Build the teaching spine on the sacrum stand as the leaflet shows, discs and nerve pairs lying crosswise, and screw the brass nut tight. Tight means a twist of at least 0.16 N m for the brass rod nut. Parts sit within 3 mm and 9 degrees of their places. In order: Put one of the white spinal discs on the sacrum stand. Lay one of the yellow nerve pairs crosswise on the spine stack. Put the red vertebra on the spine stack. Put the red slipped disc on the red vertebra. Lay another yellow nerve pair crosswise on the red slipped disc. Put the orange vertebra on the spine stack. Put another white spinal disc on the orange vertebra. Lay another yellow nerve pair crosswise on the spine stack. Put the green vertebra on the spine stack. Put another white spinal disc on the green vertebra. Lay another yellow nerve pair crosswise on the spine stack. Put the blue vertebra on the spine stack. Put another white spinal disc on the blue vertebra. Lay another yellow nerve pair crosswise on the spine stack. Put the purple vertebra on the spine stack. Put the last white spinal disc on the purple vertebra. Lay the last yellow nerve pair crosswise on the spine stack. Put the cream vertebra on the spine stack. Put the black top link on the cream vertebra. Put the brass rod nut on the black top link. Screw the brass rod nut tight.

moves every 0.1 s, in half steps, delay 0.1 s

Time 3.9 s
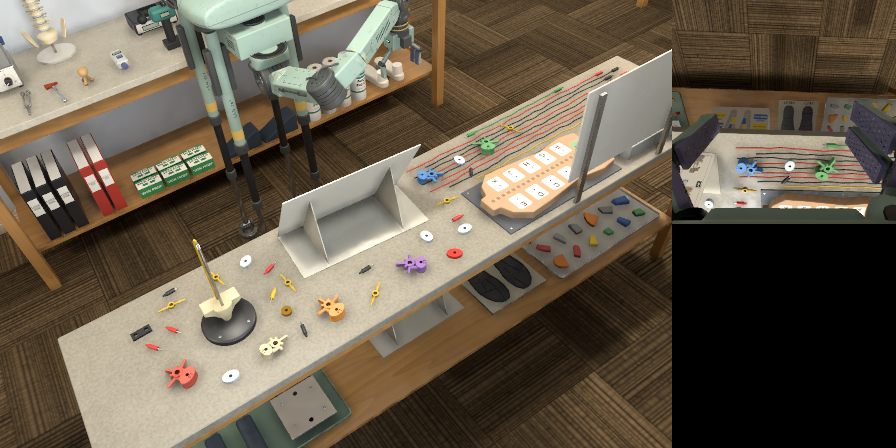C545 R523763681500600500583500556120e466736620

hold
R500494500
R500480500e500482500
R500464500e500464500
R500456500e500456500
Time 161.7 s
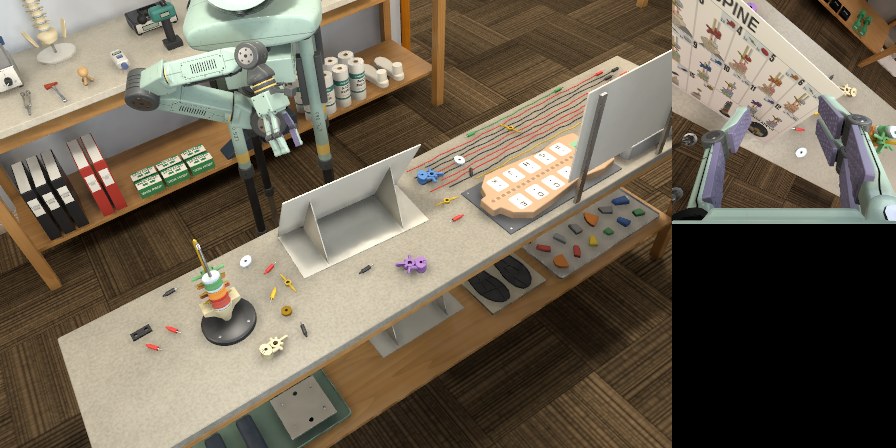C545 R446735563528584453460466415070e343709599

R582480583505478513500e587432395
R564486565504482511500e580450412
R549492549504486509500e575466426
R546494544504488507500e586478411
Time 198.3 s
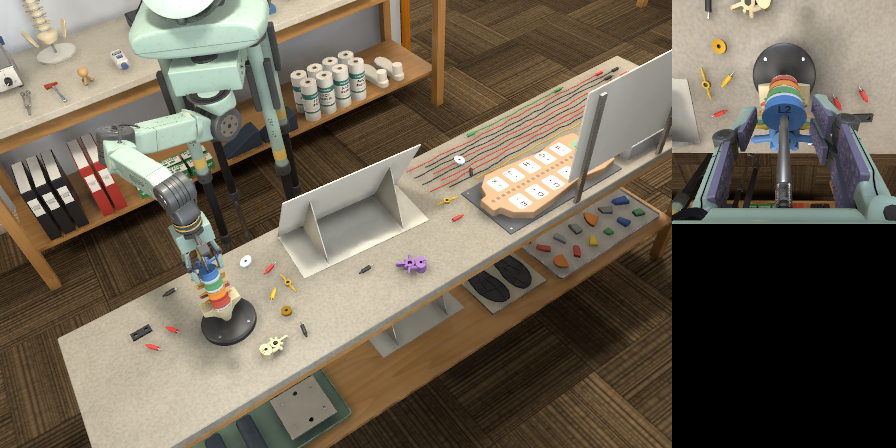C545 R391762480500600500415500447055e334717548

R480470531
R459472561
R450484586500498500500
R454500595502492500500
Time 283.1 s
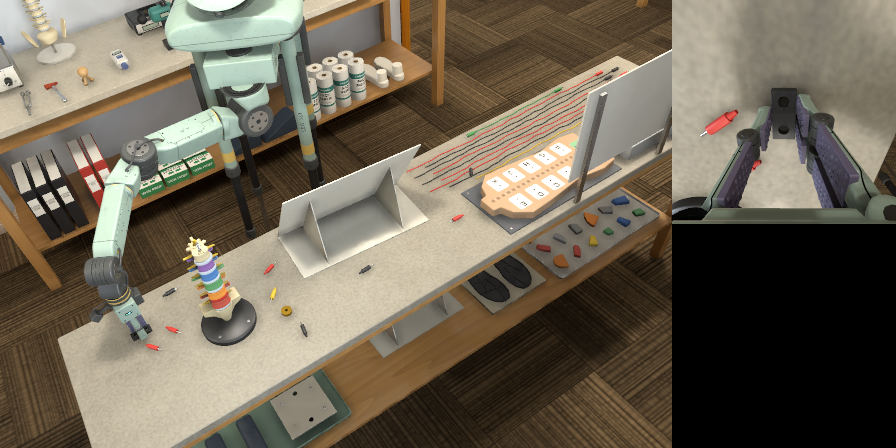C545 R332816475500600500444500583024e336742564

R500462500500498500500
R505432503500490500500
R513410505500480500500
R522396508500468500500
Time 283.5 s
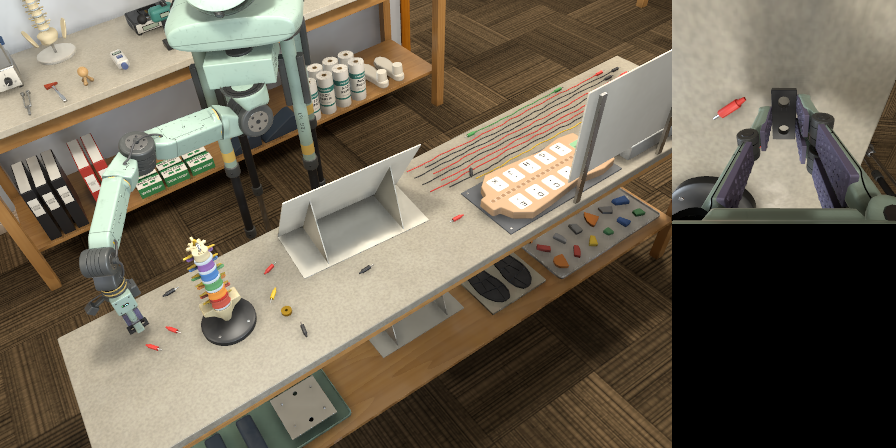C545 R333802475500600500438500578024e336735565

R529398511500456500500
R531398512502452500500
R529400512502452500500
R531398512500450500500
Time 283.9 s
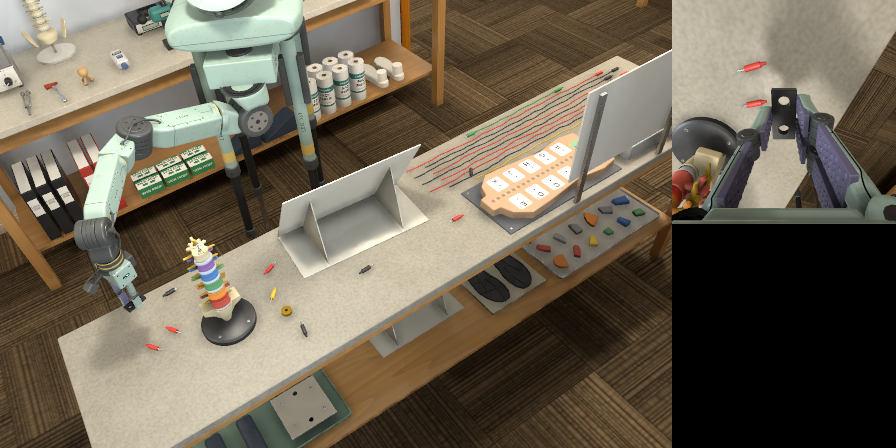C545 R339780477500600500415500553024e338724568

R533400514500450500500
R539400512502448500500
R545406509502450500500
R553414508500450500500
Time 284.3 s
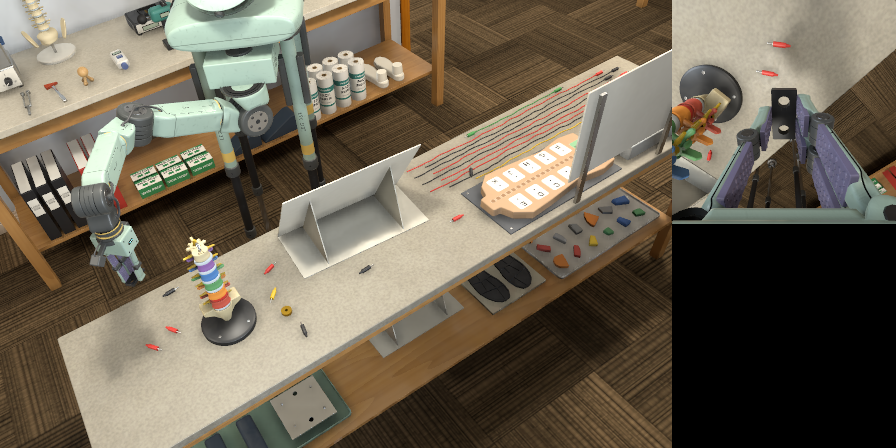C545 R347758480500600500401500517024e342715569

R563418508500448500500
R573426506502448500500
R580434504502450500500
R586444501500450500500
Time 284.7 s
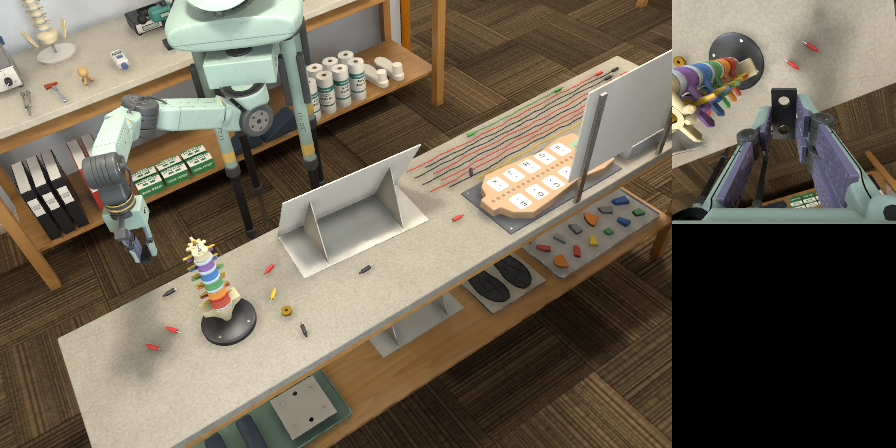C545 R363742481500600500403500477024e348708566

R590448502500452500500
R593460504500460500500
R591474504500470500500
R571494506502484498500
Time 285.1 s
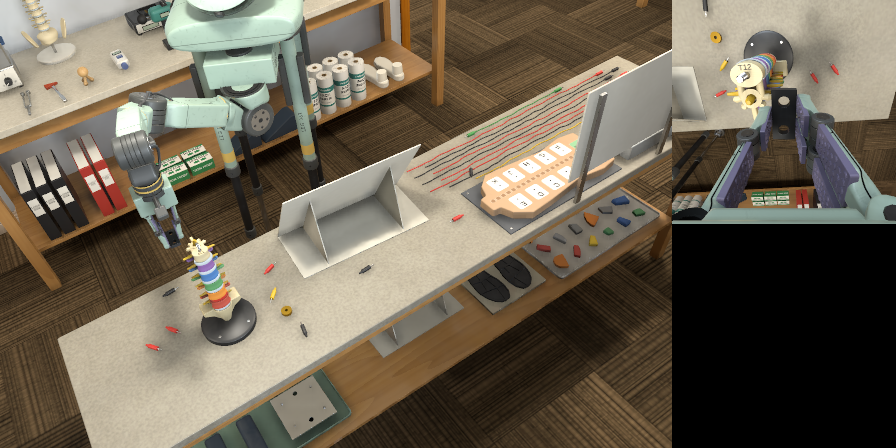C545 R382733482499600500414499449024e356704562

R550508506502494498500
R525514503
R511512502
R500510500
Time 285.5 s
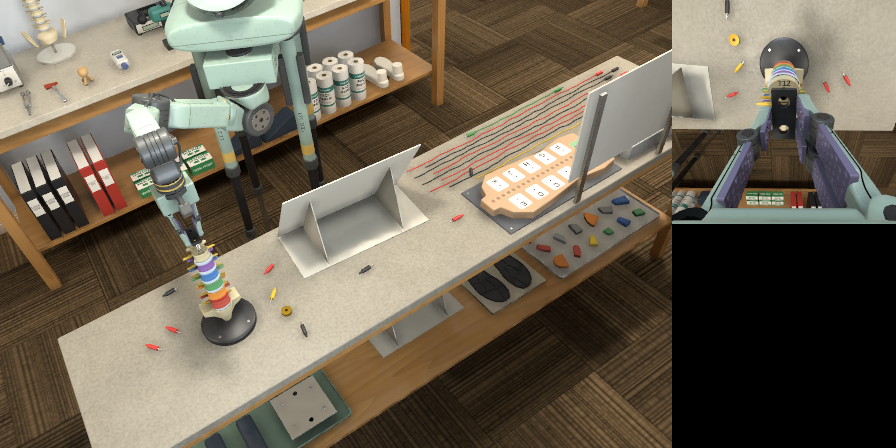C545 R390735483500600500415500447024e357705561

R498510500
R498510500
R500508500
hold
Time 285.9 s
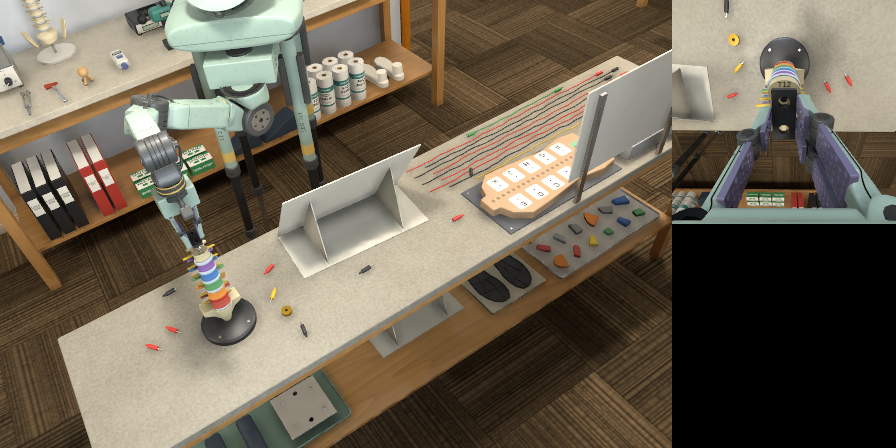C545 R389737483500600500415500447024e356706561

R500502500
hold
hold
R500508500
R500516500
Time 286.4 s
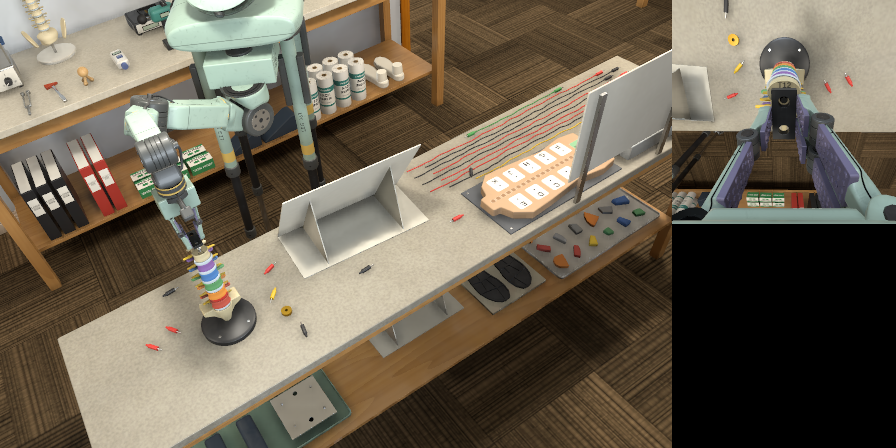C545 R389737483500600500415500447024e356706561

R500522500
R500522500
R498518500
R498512500
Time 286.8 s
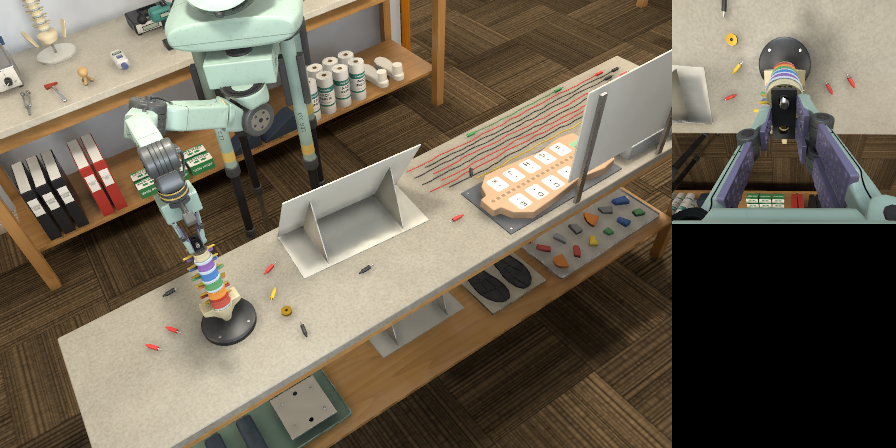C545 R389742483500600500415500447024e354708561

R500506500
hold
hold
R500500500500500500515
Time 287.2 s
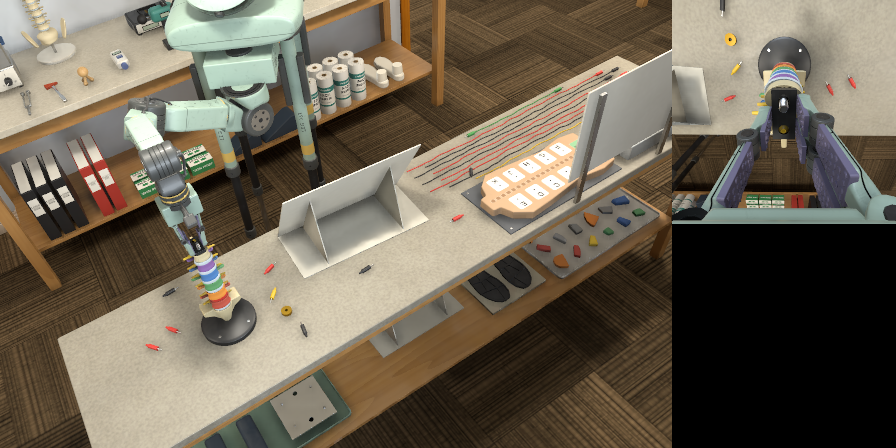C545 R389743483500600500415500447024e353708562

R500500500500500500512
hold
hold
hold
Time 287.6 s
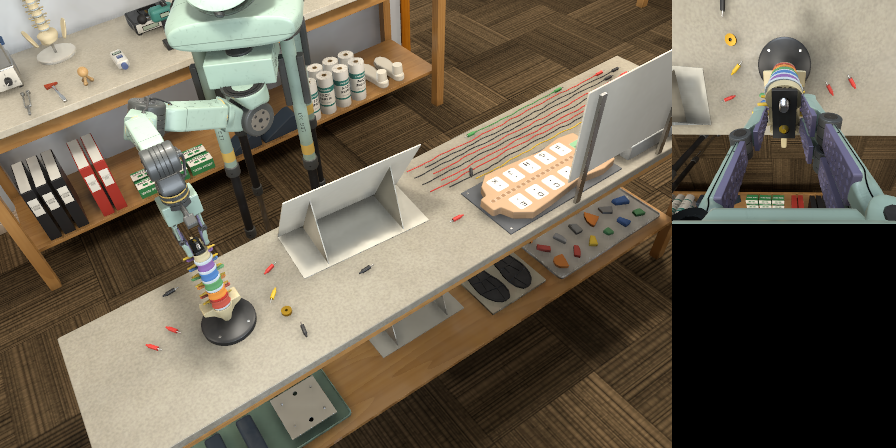C545 R389743483500600500415500447036e353708562

hold
R500492500
R500478500
R507464493500498500500
R514454479500494500500
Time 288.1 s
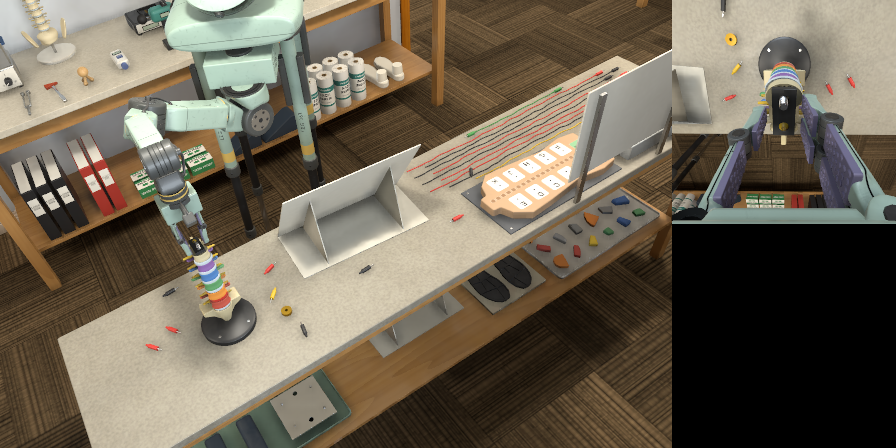C545 R389740483500600500415500447036e356706561

R523464465500492502505
R530490455500492502500
R526506458498494500500
R515508474498496500497
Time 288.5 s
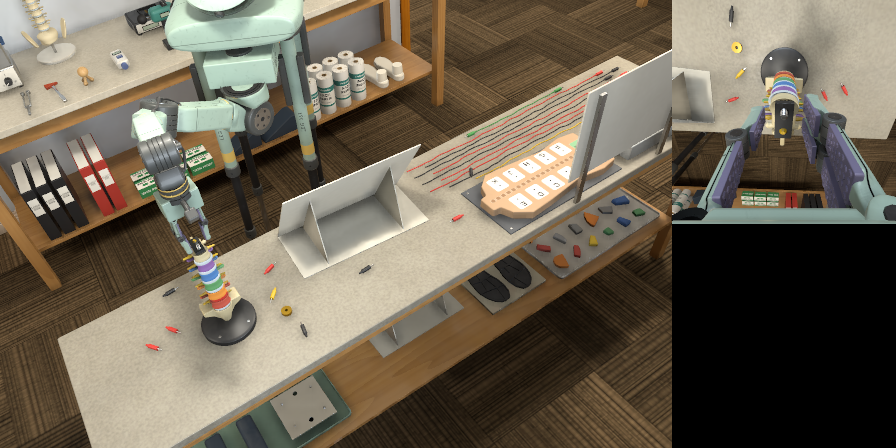C545 R395734475500600501418501443041e367707553

R506504489
hold
hold
hold
